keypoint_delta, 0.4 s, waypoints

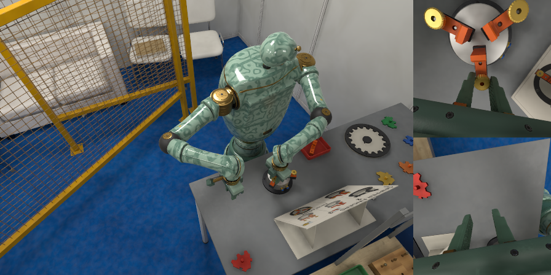R 50 1040 518, 1 100 0, -46 0 89, 35. L 262 1130 629, -1 100 1, 57 1 -82, 24. Base. Camera 2093, -4 79 62, 100 5 0

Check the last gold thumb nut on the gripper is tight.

L500510500493500510505501491 B500500500
